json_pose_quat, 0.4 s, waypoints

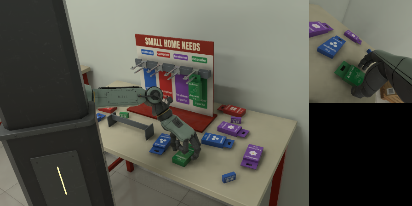R 38 -431 796, 0 0 -100, -74 -68 0, 72, tips 20 11 149, 31 101 150, 8 102 150, -13 48 79. Base. Camera -857 -204 1522, 87 -12 -47, -18 -98 -9
{"arm": {"position": [0.038, -0.431, 0.796], "rotation": [0.000, 0.916, -0.402, -0.001], "gripper": 0.072, "thumb": [0.020, 0.011, 0.149], "index": [0.031, 0.101, 0.150], "middle": [0.008, 0.102, 0.150], "ring": [-0.013, 0.048, 0.079]}, "base": [0.000, 0.000, 0.000]}

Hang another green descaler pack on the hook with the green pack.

{"arm": {"position": [0.037, -0.431, 0.782], "thumb": [0.020, 0.010, 0.149], "middle": [0.008, 0.101, 0.150]}}
